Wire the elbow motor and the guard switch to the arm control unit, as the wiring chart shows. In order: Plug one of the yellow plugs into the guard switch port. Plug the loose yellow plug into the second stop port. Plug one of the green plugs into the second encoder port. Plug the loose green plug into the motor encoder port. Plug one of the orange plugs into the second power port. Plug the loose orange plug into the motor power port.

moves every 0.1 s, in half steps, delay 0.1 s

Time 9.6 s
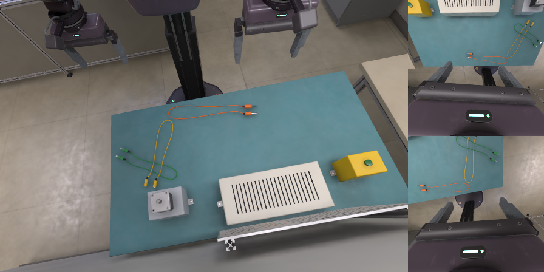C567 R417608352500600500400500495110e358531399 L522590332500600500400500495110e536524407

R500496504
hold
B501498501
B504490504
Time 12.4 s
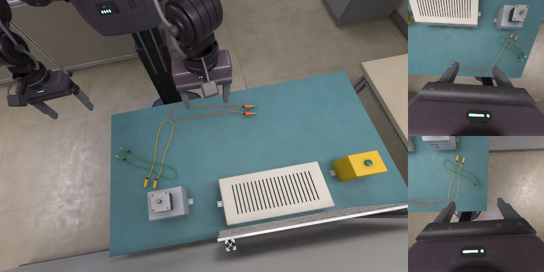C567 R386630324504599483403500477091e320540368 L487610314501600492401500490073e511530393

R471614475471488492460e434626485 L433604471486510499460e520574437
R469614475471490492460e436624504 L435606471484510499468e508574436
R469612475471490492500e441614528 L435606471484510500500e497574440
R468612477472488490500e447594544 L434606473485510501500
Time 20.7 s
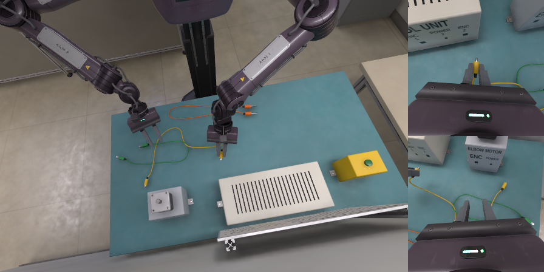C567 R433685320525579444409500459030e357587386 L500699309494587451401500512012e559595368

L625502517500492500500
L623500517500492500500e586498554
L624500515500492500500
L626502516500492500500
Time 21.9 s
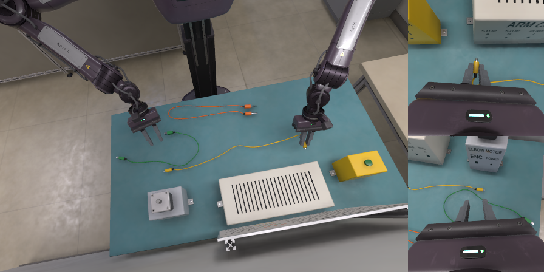C567 R433685320525579444409500459030e357587387 L584701318503587451400500494012e602592406

L624502513500492500500e509496525
L623504507498492500500e503506507
L617510497498492500500e494512489
L588520483500494498500
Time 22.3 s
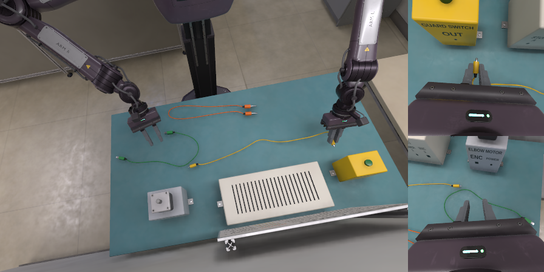C567 R433685320525579444409500459030e357587387 L612702320506587451401499488012e605592412

L556522471500496498500
L530516474
L513508487500498500500
L505502497
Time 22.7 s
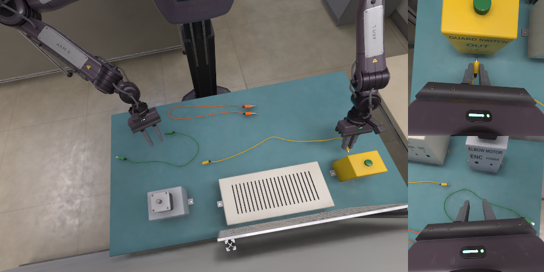C567 R433685319525579444409500459030e357587387 L624707314507587451401500485012e601597405

hold
hold
hold
hold
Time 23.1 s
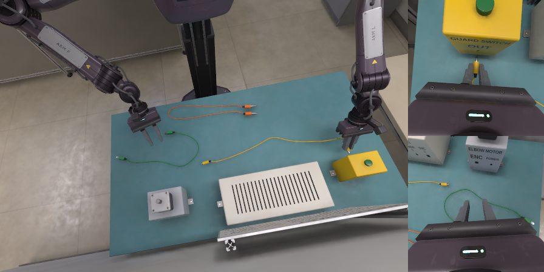C567 R433685320525579444409500459030e357587387 L624707314507587451401500485012e600598404

hold
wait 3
L498496502
hold
hold
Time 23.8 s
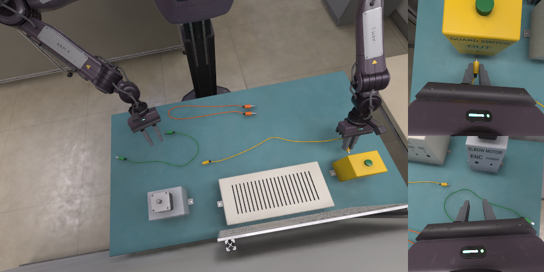C567 R433685320525579444409500459030e357587387 L624707314507587451401500485012e600598404

hold
L497496495
L497496487
L497496485
L499498485
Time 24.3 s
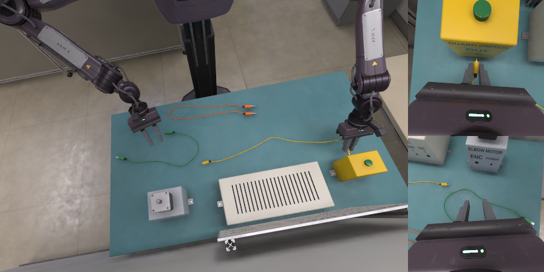C567 R433685320525579444409500459030e357587387 L624707312507587451401500485012e600598403

L500498490
L501498494
L499498496
L497498493
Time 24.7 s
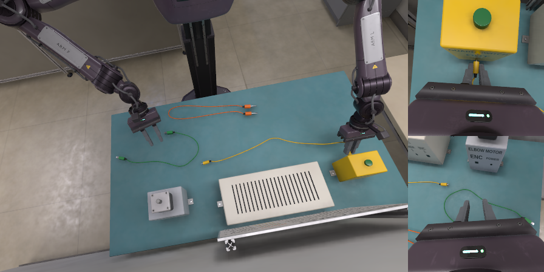C567 R433685320525579444409500459030e357587387 L624707309507587451401500485012e598599400

hold
hold
L496496489498500500500
L496494481496500499500
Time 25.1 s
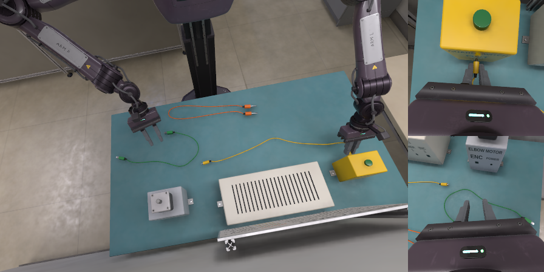C567 R433685320525579444409500459030e357587386 L624707309508587452401500485012e598599400

L497494477
L495494474
L495494474
hold
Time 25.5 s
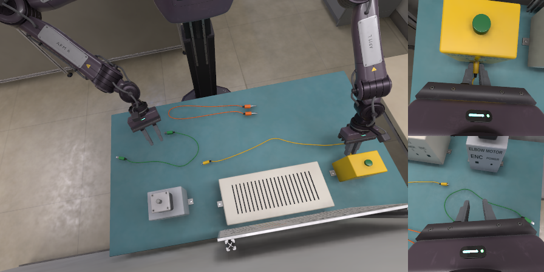C567 R433685320525579444409500459030e357587386 L624707307508587452401500484013e596600398

hold
hold
L497496497498500500500
L498498508
L496498509500500500500
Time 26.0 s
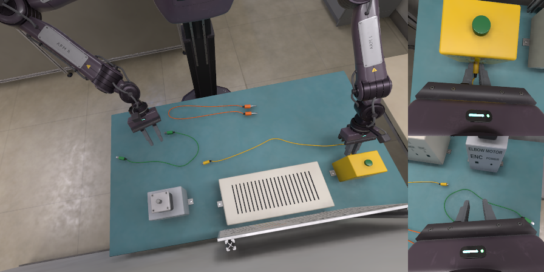C567 R433685320525579444409500459030e357587386 L624707307509587452401501484012e596600397

hold
L494498507
hold
L496498507500500500514
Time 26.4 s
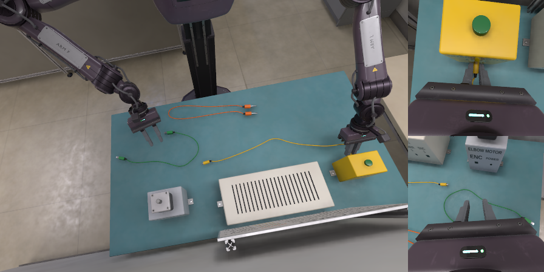C567 R433685320525579444409500460030e357587387 L624707307509587452401501484012e597600398

L496498507
L497498505
hold
L497498505
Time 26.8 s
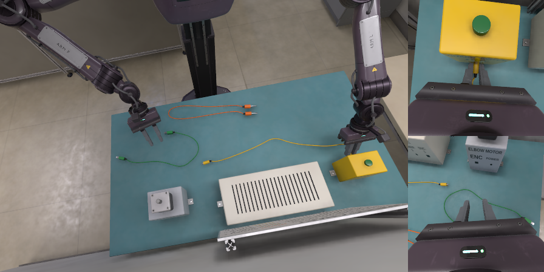C567 R433685320525579444409500459030e357587387 L624707307509587452401501483015e597600399

hold
hold
hold
hold
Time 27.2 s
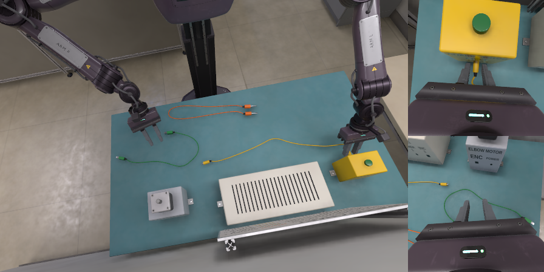C567 R433685320525579444409500459030e357587387 L624707308509587452401501483026e597600399

hold
L498474510
L496452518
L497444522e521458523
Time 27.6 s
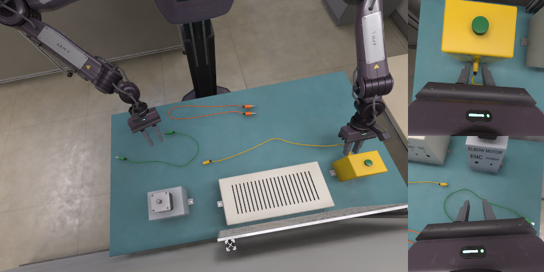C567 R433685320525579444409500459030e357587387 L624703308509587452401501483026e598598400

L496452520e516468520
L498470510e508488510
Le498496498
hold
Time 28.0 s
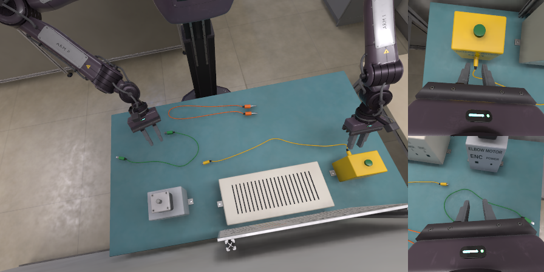C567 R433685320525579444409500459030e357587387 L624695312509587452401501483026e602591406

hold
hold
B500494500
B500483500
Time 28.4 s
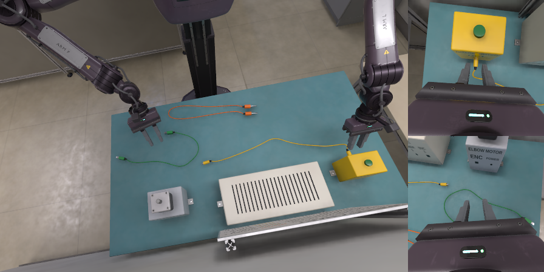C567 R433685320525579444409500459030e357587387 L624696311509587452401501483026e602591406

L493496503 B500471500
B500460500
B499452500
B499446500
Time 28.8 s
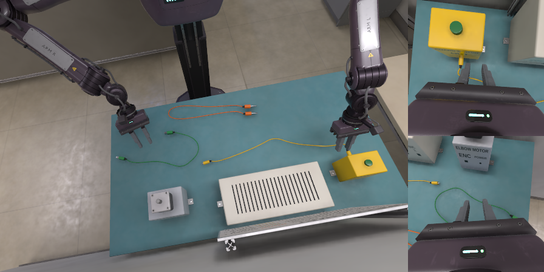C567 R419685317525579444409499459030e345587385 L610696309509587452401501483026e591591404

B499442499
B500441499
B500443500
B500446500
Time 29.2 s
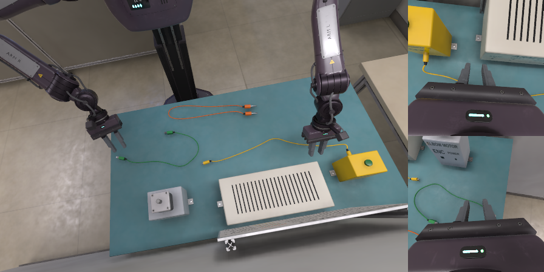C567 R393685314525579444409500460030e320587381 L583695305509587452401501484026e566591400

B499452500
B499461500
B500471500
B500482500
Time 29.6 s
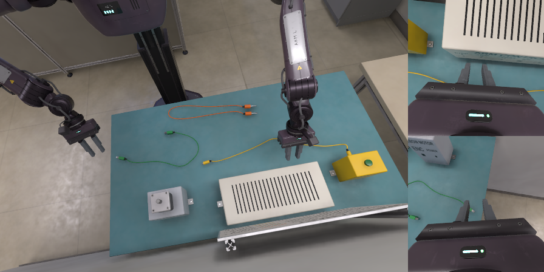C567 R374685311525579444409500459030e299587378 L565695303509587452401501484026e544591397

hold
hold
hold
hold
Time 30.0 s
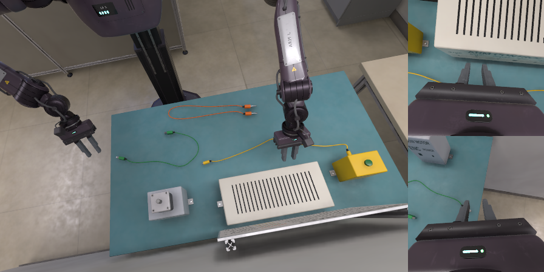C567 R370685310525579444409500459030e294587377 L561696302509587452401501484026e540591396

L494494501500502500500
hold
hold
hold
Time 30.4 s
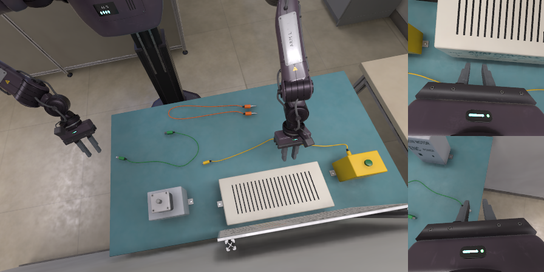C567 R371685311525579444409500460030e294587378 L561695302508587452401501484026e540591396

hold
L469500503500516500500
L434500504500534500500e503506507
L403500503498548500500e503506505
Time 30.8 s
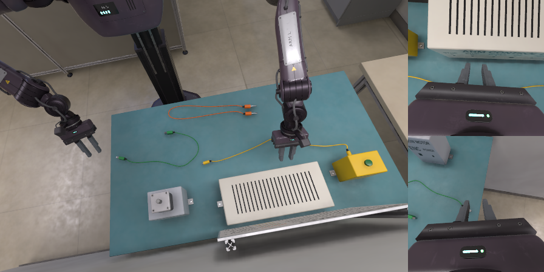C567 R371685310525579444409500459030e294587377 L556696302504587452400501493026e540591397

L380500504498560502500e498496491
L370500504500566502500e491496484
L372504507500566500500e489508477
L372504507500566502500
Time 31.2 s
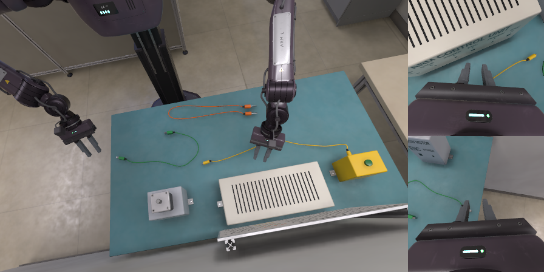C567 R371685311525579444409500459030e294587377 L530696303482587454408501538026e540590397

L373504509500566502500
L375502509500566502500
L375508511500564500500e460498438
L381524511500560500500e451514434
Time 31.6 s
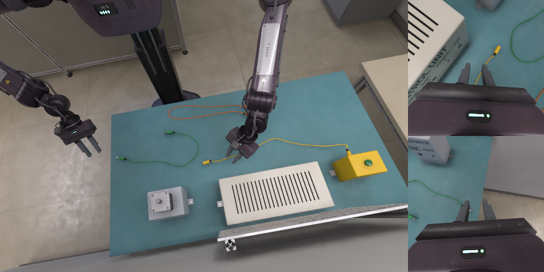C567 R371685311525579444409500459030e294587377 L502698304461587469438500579026e536591389

L391538511500556502500e444530437
L420544509500540502500e450538450
L454540506500522500500e459530464
L480522506500510500500e476518480
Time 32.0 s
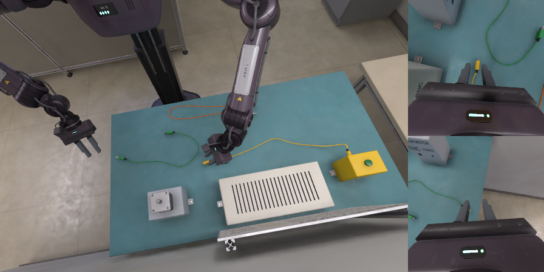C567 R370685310525579444409500459030e294587378 L481707306452587485470500595026e526596377

hold
L502498502
hold
hold
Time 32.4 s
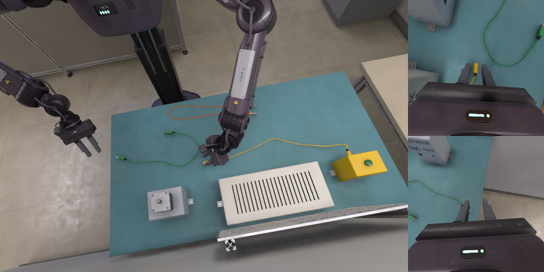C567 R371685311525579444409500459030e294587377 L480708306452587486473500596026e523598375

hold
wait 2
L503514503500498500500
L505530505
L503536505
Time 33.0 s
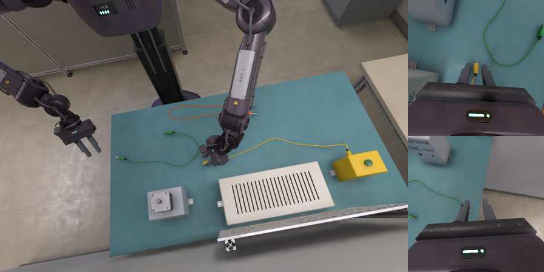C567 R370685311525579444409500459030e294587377 L480710306452587486472500596026e523599375

L502530502500500500487
L502520502
L500512502
hold
